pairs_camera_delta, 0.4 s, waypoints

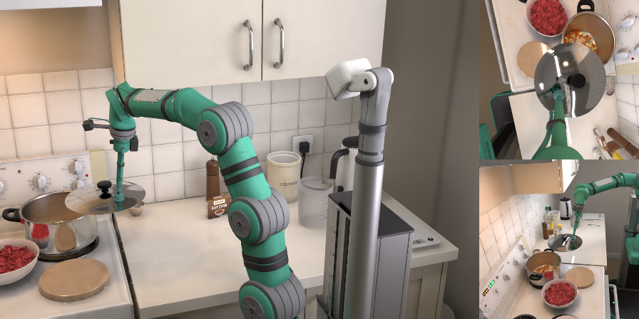R -346 110 1693, -15 86 50, -29 -52 80, 0. Camera 952, 0 -93 -37

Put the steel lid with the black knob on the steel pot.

position x=-145 y=-10 z=+57 rotation rx=+0.2 ry=-0.3 rz=+0.7
